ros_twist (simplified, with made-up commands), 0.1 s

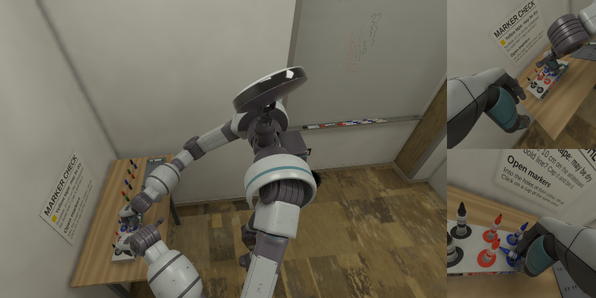R 711 -23 861, -1 0 -100, 91 -40 -1, 15, tips 21 38 154, 34 73 155, 9 73 155. L 580 228 1045, 0 0 -100, -94 34 0, 40, tips 21 -28 153, 34 -88 154, 9 -88 154. Base. Camera 189 689 2056, -1 -72 -69, -100 6 -5

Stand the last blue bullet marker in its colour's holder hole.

right_twist: {linear: {x: 0.000, y: 0.000, z: 0.000}, angular: {x: 0.00, y: 0.00, z: 0.00}}
right_gripper: {position: 0.000}
right_thumb: {thumb_x: 0.000, thumb_y: 0.013, thumb_z: -0.007}
right_index: {index_x: 0.000, index_y: -0.019, index_z: 0.000}
right_middle: {middle_x: 0.000, middle_y: -0.017, middle_z: 0.000}
left_twist: {linear: {x: 0.000, y: 0.000, z: 0.000}, angular: {x: 0.00, y: 0.00, z: 0.00}}
left_gripper: {position: 0.040}
left_thumb: {thumb_x: 0.000, thumb_y: 0.000, thumb_z: 0.000}
left_index: {index_x: 0.000, index_y: 0.000, index_z: 0.000}
left_middle: {middle_x: 0.000, middle_y: 0.000, middle_z: 0.000}
cmd_vel: {linear: {x: 0.000, y: 0.000}, angular: {z: 0.00}}
